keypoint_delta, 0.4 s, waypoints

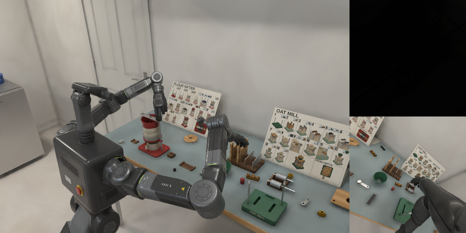R 194 719 1027, 0 100 0, 70 0 71, 96, tips 13 -27 114, 21 122 114, 4 122 115, -13 123 111, -29 119 91. L -136 745 1452, 2 100 -2, -9 2 100, 33, tips 16 -23 125, 24 -70 125, 6 -71 125, -10 -40 62, -22 -40 56. Base. Camera 991, -3 46 89, 100 6 0

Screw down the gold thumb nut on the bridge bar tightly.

R500500500t502499499i500500499m500500500r500500500l500500500 L500500500484500502516500501t499500500i500500500m500500500r500500503l500500503 B500500500
